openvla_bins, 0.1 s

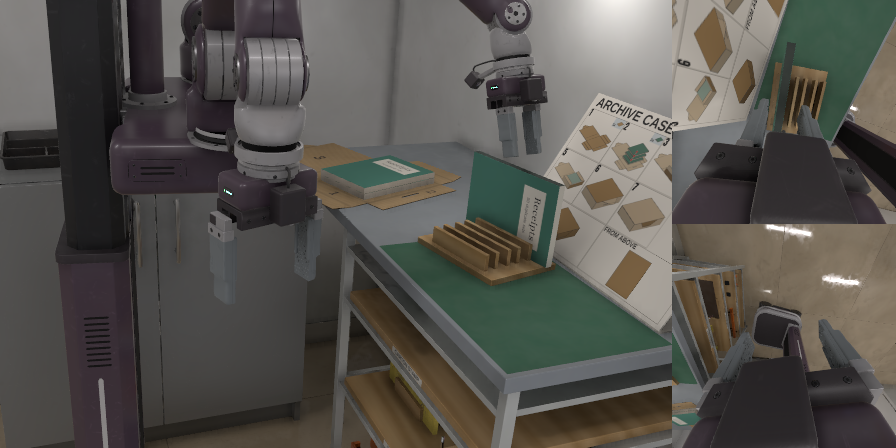R -76 58 826, -5 93 38, -78 20 -60, 94. L 320 -130 1307, 12 99 9, -86 15 -49, 43. Base. Camera 552, 5 -92 -38

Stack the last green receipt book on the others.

128 128 128 128 128 128 255 128 137 133 128 128 128 118 128 128 128
